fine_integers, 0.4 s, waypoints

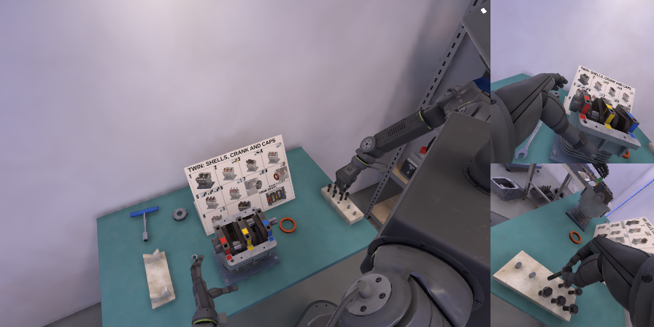R 305 -375 123, 0 0 -100, 40 92 0, 3, tips 13 28 104, 15 49 106, 5 38 53, -9 36 47, -18 35 43. L 416 204 227, 13 -92 -36, -98 -7 -20, 81, tips 12 25 95, 18 -104 95, 3 -104 96, -10 -104 93, -24 -101 75. Base. Camera 138 363 976, 48 -50 -72, -75 -66 -4
30504,-37518,12337,6379,30756,-72,308,1281,2768,10442,1508,4877,10565,527,3796,5277,-858,3582,4711,-1816,3461,4276,41645,20438,22677,14765,-15778,12208,8060,1236,2507,9496,1759,-10352,9525,344,-10390,9624,-1036,-10450,9284,-2435,-10073,7516,0,0,0

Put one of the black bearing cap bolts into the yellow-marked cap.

30462,-37535,13642,6388,30767,-53,0,1485,4269,9942,1616,3402,9957,525,3797,5268,-888,3524,4690,-1781,3462,4266,41638,20435,22679,14760,-15773,12214,8060,1290,2585,9403,1750,-10383,9484,353,-10473,9638,-1038,-10452,9280,-2434,-10028,7577,0,-2,0
